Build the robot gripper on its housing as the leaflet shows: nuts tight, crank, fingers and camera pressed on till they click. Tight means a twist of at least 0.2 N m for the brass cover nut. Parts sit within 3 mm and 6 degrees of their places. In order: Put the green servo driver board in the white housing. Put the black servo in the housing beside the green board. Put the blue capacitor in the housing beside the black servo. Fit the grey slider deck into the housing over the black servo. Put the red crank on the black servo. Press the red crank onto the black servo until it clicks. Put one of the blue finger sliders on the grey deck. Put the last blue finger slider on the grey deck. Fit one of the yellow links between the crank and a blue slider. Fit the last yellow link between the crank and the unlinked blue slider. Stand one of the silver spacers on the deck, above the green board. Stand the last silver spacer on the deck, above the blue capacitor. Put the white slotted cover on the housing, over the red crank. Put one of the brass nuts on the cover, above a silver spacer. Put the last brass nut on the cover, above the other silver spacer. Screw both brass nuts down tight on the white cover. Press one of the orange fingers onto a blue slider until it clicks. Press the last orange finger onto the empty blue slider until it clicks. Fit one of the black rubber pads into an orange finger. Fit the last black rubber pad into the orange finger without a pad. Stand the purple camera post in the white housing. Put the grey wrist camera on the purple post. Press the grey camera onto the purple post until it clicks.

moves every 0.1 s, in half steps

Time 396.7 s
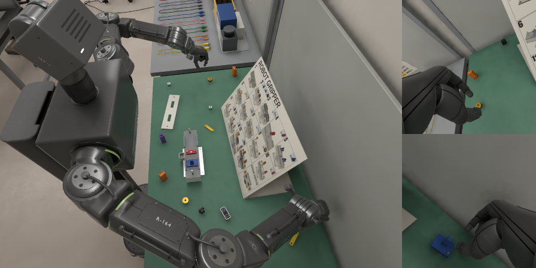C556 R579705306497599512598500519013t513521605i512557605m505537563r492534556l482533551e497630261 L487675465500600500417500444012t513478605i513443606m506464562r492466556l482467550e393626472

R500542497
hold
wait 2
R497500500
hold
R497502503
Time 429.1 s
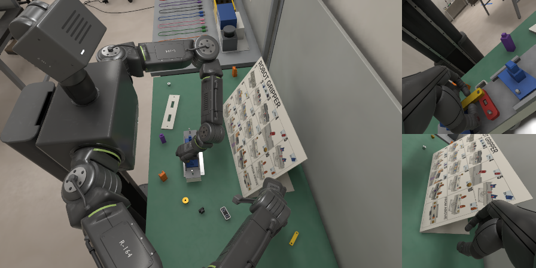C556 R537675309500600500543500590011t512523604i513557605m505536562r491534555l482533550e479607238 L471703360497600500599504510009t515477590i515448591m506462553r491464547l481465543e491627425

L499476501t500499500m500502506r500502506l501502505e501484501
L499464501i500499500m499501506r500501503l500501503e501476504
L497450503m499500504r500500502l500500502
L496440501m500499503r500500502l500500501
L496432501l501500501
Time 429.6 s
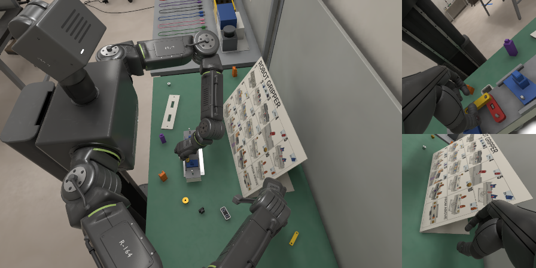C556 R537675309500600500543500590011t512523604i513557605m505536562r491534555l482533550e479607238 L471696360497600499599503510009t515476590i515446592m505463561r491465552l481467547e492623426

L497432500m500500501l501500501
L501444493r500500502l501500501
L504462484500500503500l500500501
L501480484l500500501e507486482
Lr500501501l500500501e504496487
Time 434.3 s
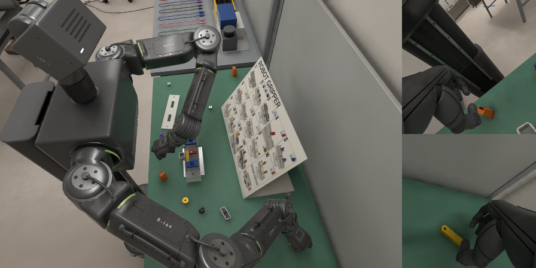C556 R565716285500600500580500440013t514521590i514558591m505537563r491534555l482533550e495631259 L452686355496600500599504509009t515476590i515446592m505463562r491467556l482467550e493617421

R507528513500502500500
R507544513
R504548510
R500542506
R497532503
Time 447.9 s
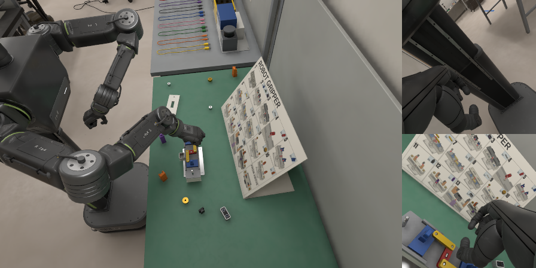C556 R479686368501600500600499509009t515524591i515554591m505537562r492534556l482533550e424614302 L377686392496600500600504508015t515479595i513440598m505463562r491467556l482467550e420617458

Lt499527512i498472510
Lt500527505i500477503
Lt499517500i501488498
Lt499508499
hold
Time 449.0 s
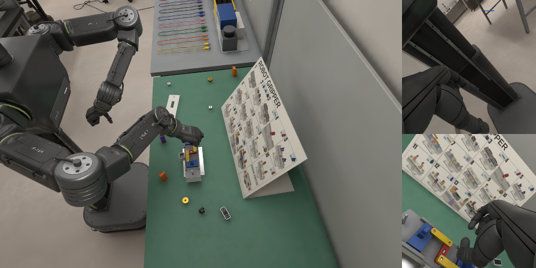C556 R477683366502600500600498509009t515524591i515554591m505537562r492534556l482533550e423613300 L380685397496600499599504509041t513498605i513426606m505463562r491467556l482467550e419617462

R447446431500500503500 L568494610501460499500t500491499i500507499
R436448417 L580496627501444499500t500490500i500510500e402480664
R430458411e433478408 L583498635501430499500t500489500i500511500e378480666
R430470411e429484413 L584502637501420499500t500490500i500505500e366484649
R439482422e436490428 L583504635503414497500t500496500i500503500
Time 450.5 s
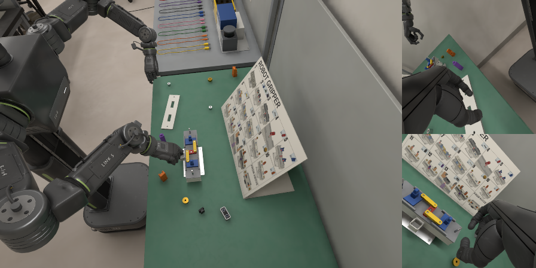C556 R461675344500600500600500509009t515524591i515554591m505537562r492534556l482533550e405609276 L424691464499600498496502600016t513481604i513441605m505464563r491467556l482467550e364617513

L584558631504420499500
L575570620504434499500
L563582602504454499500
L547584575504472499500
L530574547
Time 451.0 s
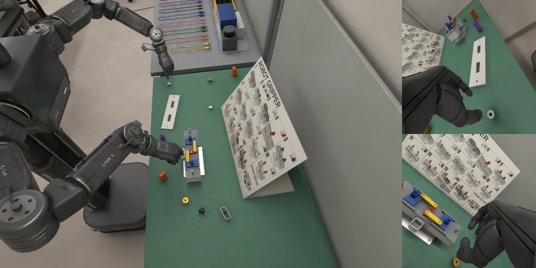C556 R461675344500600500600500509009t515524591i515554591m505537562r492534556l482533550e405609276 L439705486499600499456500590016t513481604i513441605m505464563r491467556l482467550e368621511

L516556524503492497500
hold
hold
hold
hold
L499500499
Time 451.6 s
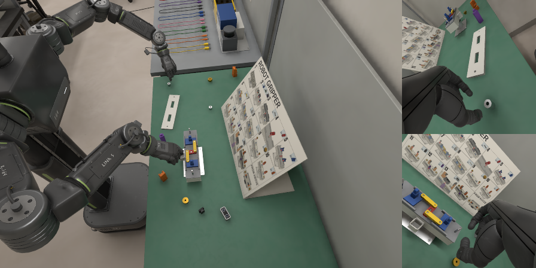C556 R461675344500600500600500509009t515524591i515554591m505537562r492534556l482533550e405609276 L440711488500600500454500589016t513481604i513441605m505464563r491467556l482467550e372624510

hold
hold
hold
R499500496
L497498497
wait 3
L489514494
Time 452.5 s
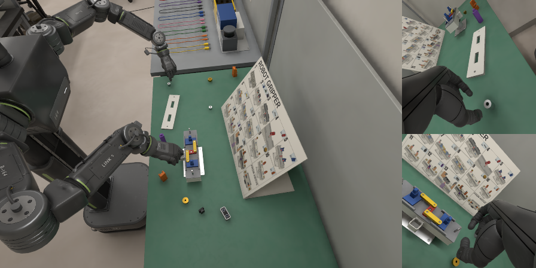C556 R461675344500600500600500509009t515524591i515554591m505537562r492534556l482533550e405609276 L440711488500600500454500589016t513481604i513441605m505464563r491467556l482467550e372624510

L482530490499502501500
L479544490
L487548493
L493542496500500500500e508532491
L497534497e508528491
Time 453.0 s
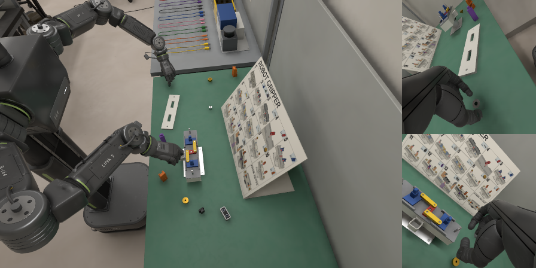C556 R461675344500600500600500509009t515524591i515554591m505537562r492534556l482533550e405609276 L438718487500600499455500589016t513481604i513441605m505464563r491467556l482467550e373628509

L496522499e501522496
hold
hold
hold
L499498499
hold
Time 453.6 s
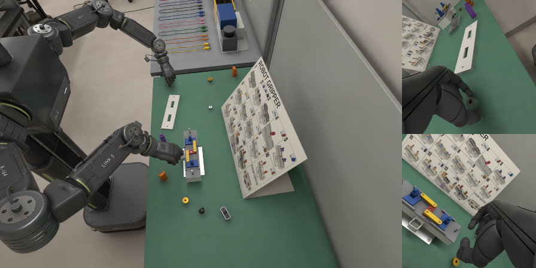C556 R461675344500600500600500509009t515524591i515554591m505537562r492534556l482533550e405609276 L437721487500600500455500589016t513481604i513441605m505464563r491467556l482467550e373630509

Lt500498500i500502500
Lt500495500i500504500
hold
Lt500496500i500504500
Lt500496500i500504500
Li500504500
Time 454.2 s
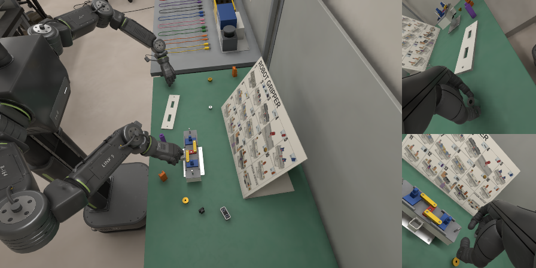C556 R461675344500600500600500509009t515524591i515554591m505537562r492534556l482533550e405609276 L438721487500600500455500589007t513475604i513446605m505464563r491467556l482467550e373630509

Lt500496500i500505500
Lt499500500i500501500
Lt500496499i500505499m500500499r500500499
Lt501494498i501506498m500500497r500500497l500500498
Lt501492498i501507498
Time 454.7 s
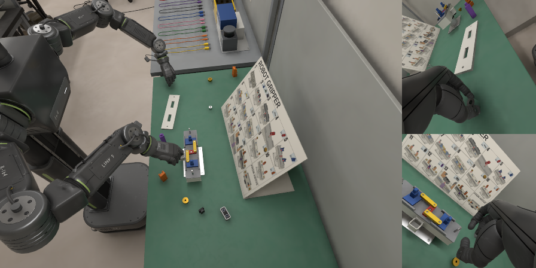C556 R461675344500600500600500509009t515524591i515554591m505537562r492534556l482533550e405609276 L438721487500600500455500589005t513474604i513449606m505463561r491467555l482467549e373630509

Li501507498m500500497r500500497l501500498
Lm500500497l501499498
Li501507498r500500498
Lm500500497r500500498l500500498
Lt500492498l500500498
Lm500500498r500499498
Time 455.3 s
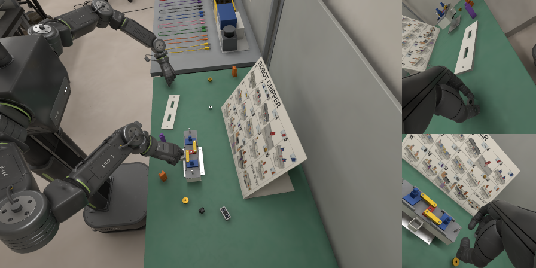C556 R461675344500600500600500509009t515524591i515554591m505537562r492534556l482533550e405609276 L438721487500600500455500589004t513473604i513449605m505463556r492467550l482466545e373630509

L499494499
L500476494
L503454489
L510424467500496500500
L518404445500494500500
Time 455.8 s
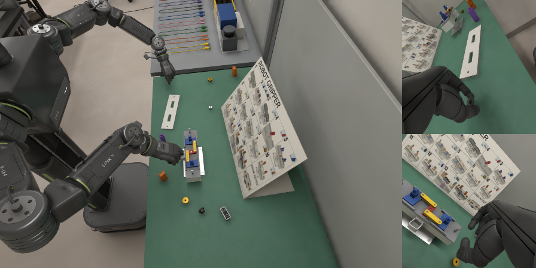C556 R461675344500600500600500509009t515524591i515554591m505537562r492534556l482533550e405609276 L438716485500600500455500589004t512473604i513449606m505463555r492466549l482466545e371628510

L528394415500490500500
L536396392500486500500e518452499
L543406374500482500500
L547416364500480500500
L550428356499480499500
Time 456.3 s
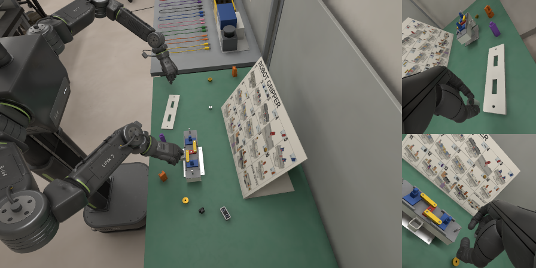C556 R461675344500600500600500509009t515524591i515554591m505537562r492534556l482533550e405609276 L445698466500600501447499585004t512473604i513449606m505463555r492466549l482466545e374619510

L550436353499478499500
L552444348499478499500t502492498i501508498m500499499r500499499l500499499
L552450346499476499500
L553458344499476499500
L552462343499476499500
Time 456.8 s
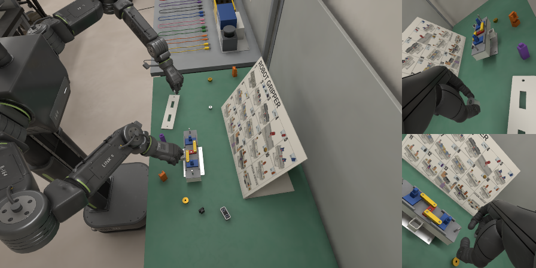C556 R461675344500600500600500509009t515524591i515554591m505537562r492534556l482533550e405609276 L457687436500600501434499575004t513473604i513449606m505462554r492465548l482465544e391610500

L552468343499478499500
L553474341499478499500
L553482341499480499500
L554490343499482499500e589508374
L550500353
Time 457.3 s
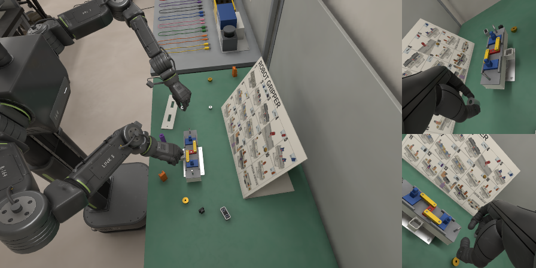C556 R461675343500600500600500509009t515524591i515554591m505537562r492534556l482533550e405609276 L466683409500600501426499567004t513473604i513449606m505462554r492465548l482465544e409608480

L545510370499492499500
L533520401499494499500
L521528433
L510526465
L504522484
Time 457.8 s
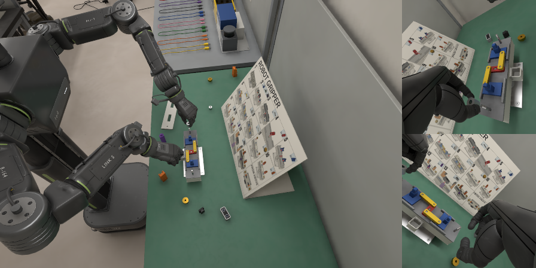C556 R461675343500600500600500509009t515524591i515554591m505537562r492534556l482533550e405609276 L473687390500600501423499564004t513473604i513449606m505462554r492465548l482465544e418612463

hold
hold
hold
hold
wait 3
L497500506
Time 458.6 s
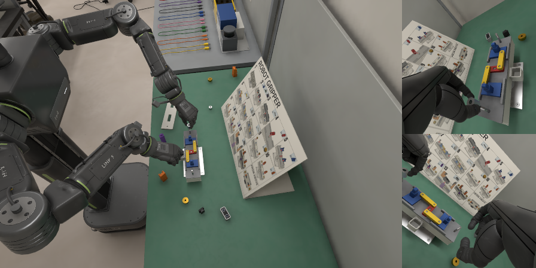C556 R461675343500600500600500509009t515524591i515554591m505537562r492534556l482533550e405609276 L473688389500600500423500564004t513473604i513449606m505462554r492465548l482465544e418613462

Lt500493498i501508497
hold
L496498504
hold
hold
hold
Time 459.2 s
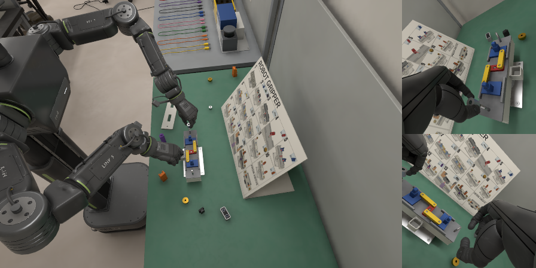C556 R461675343500600500600500509009t515524591i515554591m505537562r492534556l482533550e405609276 L473688390500600500423500564005t513473604i513449605m505462554r492465548l482465544e418613463

L497502500
L496506499
L496510499
L496510499
L496510501
L496508501
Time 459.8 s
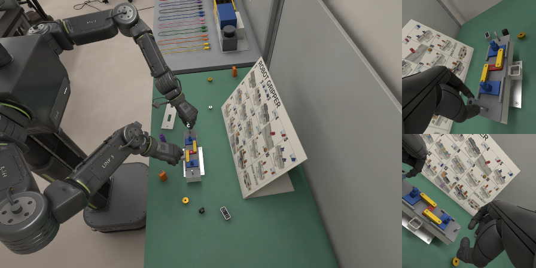C556 R461675343500600500600500509009t515524591i515554591m505537562r492534556l482533550e405609276 L473690390500600500423500564005t513473604i513449605m505462554r492465548l482465544e418615463

L496508501
L497508500
L499508501
L499504501
hold
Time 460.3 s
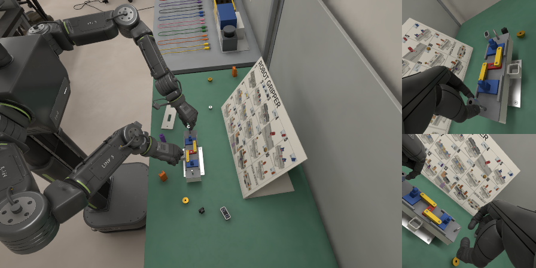C556 R461675343500600500600500509009t515524591i515554591m505537562r492534556l482533550e405609276 L473692390500600500423500564005t513473604i513449605m505462554r492465548l482465544e419616462

hold
L496508501
L496518501e503506492
L496526501
R499498501 L496530501
L497530500
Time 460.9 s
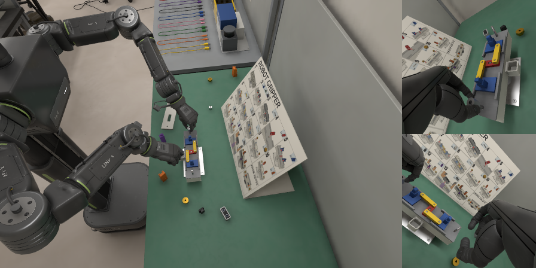C556 R461675343500600500600500509009t515524591i515554591m505537562r492534556l482533550e405609276 L473695390500600500423500564005t513473604i513449605m505462554r492465548l482465544e419617461

L497530500
L499524501
L497518503
L497510503
hold
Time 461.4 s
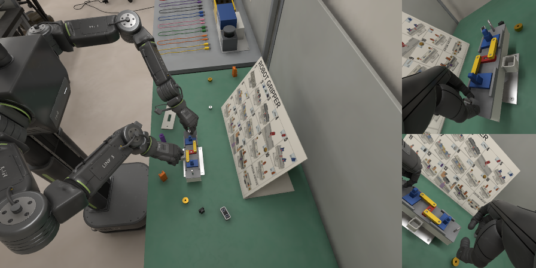C556 R461675343500600500600500509009t515524591i515554591m505537562r492534556l482533550e405609276 L473700390500600500423500564005t513473604i513449605m505462554r492465548l482465544e419620461

hold
hold
Lt501494498i501506498
Lt500498500i500502500
Lt500501500i500499500
Lt500501500i500499500
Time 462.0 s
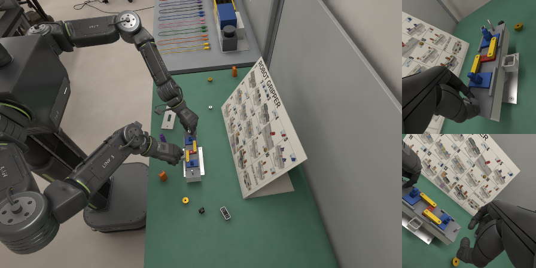C556 R461675343500600500600500509009t515524591i515554591m505537562r492534556l482533550e405609276 L473700390500600500423500564006t513474605i513449606m505462554r492465548l482465544e419620461

Lt500502500i500498500
Lt500502500i500498500
L496494501t500504500i499495500m500500501r500500501l500500501
L496486501m500502503r500502502l500501503
L497474500i500497500m500500503r500502503
L497464500m500502504r500501505l501501504
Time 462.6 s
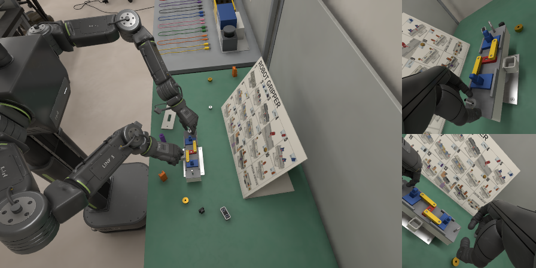C556 R461675343500600500600500509009t515524591i515554591m505537562r492534556l482533550e405609276 L472699390500600500423500564013t512479605i512443606m505463557r492467550l482466546e419620461

L499454501m500501503
L497450503m500501503l501501502
L496446501r500500501l500500501
L497448503m500500502r500500501l500500501e497464506
L503456508l500500501
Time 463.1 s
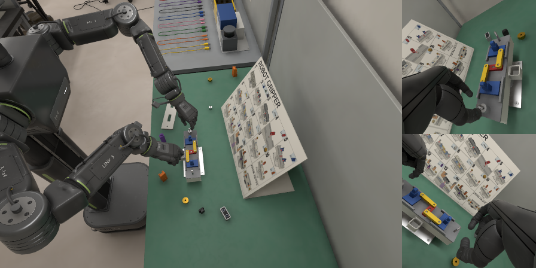C556 R461675343500600500600500509009t515524591i515554591m505537562r492534556l482533550e405609276 L473689390500600500423500564013t512479605i513442606m505465561r492467555l482467550e418614463

L509468514m500499501
L509482514m500499501
hold
hold
hold
hold
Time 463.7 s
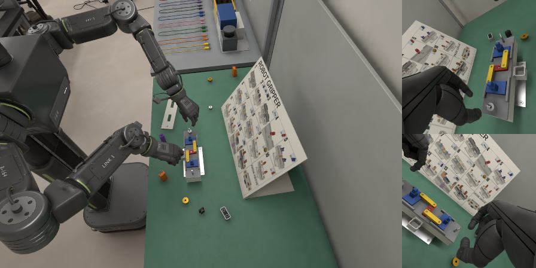C556 R461675343500600500600500509009t515524591i515554591m505537562r492534556l482533550e405609276 L474686392500600500423500564013t512479605i513442606m506464562r492467555l482467550e418611464

R489494480 L506496523t501502500i500498500
R479490456 L516492547500496500500
R464488420 L530492580500486500500t500501500i500499500
R451488390 L542494609500474500500e480498545
R441492363 L550502631500460500500e476500550
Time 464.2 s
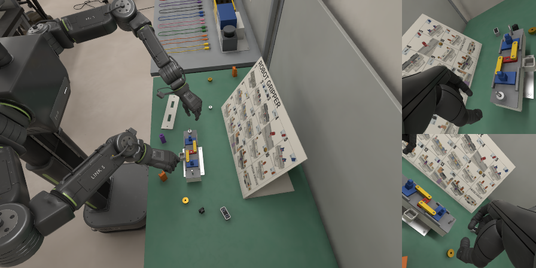C556 R458674334500600500600500509009t515524591i515554591m505537562r492534556l482533550e396610268 L478685401500600500420500560016t513481605i513441606m505464562r492467555l482467550e416611468

R436496352 L554512647500450500500e476510550
R437502356 L557524652500442500500e479518541
R443506370 L557540652500440500500e483526531
R453510397 L556562645501440499500
R466510424 L553580634501444499500
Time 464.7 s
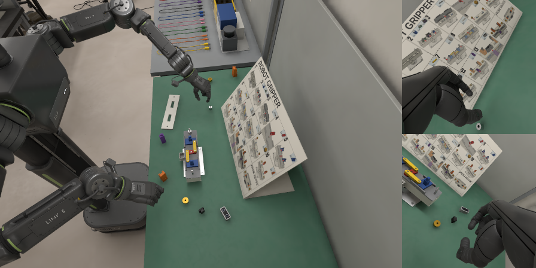C556 R448674310501600500600499509009t515524591i515554591m505537562r492534556l482533550e366618257 L488689425499600500405499532016t513480605i513441606m505464562r492467555l482467550e412614476

R479506453 L542598609501452499500
L530606583501464499500
L517596551501478499500
L507576527
L500548511e507530479
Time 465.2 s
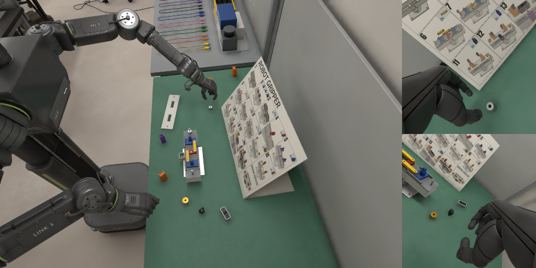C556 R444675302500600500600500509009t515524591i515554591m505537562r492534556l482533550e360620256 L495708443499600500400499506016t513480605i513441606m505464562r492467555l482467550e413626473

L499524504
hold
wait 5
R497498503
hold
hold
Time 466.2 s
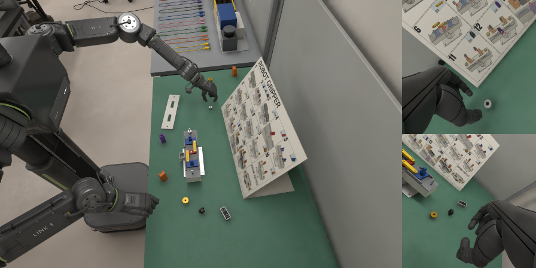C556 R444675302500600500600500509009t515524591i515554591m505537562r492534556l482533550e360620256 L495711444500600500400500506016t513480605i513441606m505464562r492467555l482467550e414628472

R497498503
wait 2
L496514490499498499500
L496530482
L494546480
R499498501 L497550486
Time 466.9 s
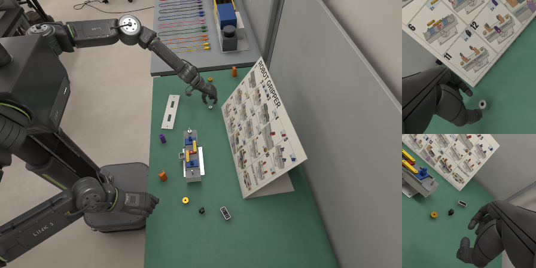C556 R444675302500600500600500509009t515524591i515554591m505537562r492534556l482533550e360620256 L495714442500600500400500505016t513480605i513441606m505464562r492467555l482467550e414630470

L497544494
L497534500
L497522500
hold
hold
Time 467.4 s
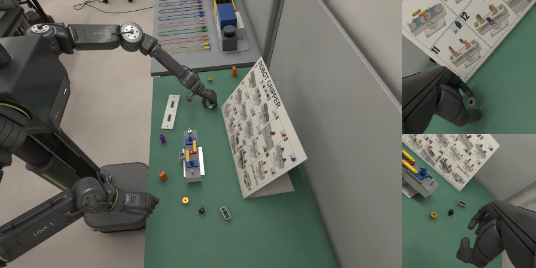C556 R444675302500600500600500509009t515524591i515554591m505537562r492534556l482533550e360620256 L495721441500600500400500505016t513480605i513441606m505464562r492467555l482467550e414635467

hold
hold
Lt500497500i500504500
L496498501t500494500i500506500
Li500506500
Lt500495500i500506500
